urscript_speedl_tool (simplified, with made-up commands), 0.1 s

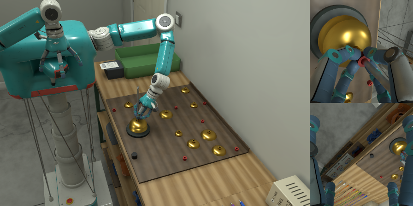R -342 543 954, 0 100 0, 94 0 34, 126, tips 0 -73 123, 72 0 123, 0 72 123, -72 0 123. L -47 896 1093, -46 87 -18, -33 -36 -88, 12, tips 0 13 123, 10 0 122, 0 -12 121, -15 0 124. Base. Camera 998, 2 60 80, 100 -3 0

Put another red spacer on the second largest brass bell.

right: speedl(in_tool([0.000, 0.000, 0.000, 0.00, 0.00, 0.00]), a=5)
right: rq_move(0)
right: set_thumb([0.000, 0.000, 0.000])
right: set_index([0.000, 0.000, 0.000])
right: set_middle([0.000, 0.000, 0.000])
right: set_ring([0.000, 0.000, 0.000])
left: speedl(in_tool([0.003, -0.003, 0.007, 0.00, 0.00, 0.00]), a=5)
left: rq_move(255)
left: set_thumb([-0.010, -0.010, -0.009])
left: set_index([0.008, 0.010, 0.008])
left: set_middle([0.000, 0.000, 0.000])
left: set_ring([0.000, 0.000, 0.000])
set_base([0.000, 0.000, 0.00])
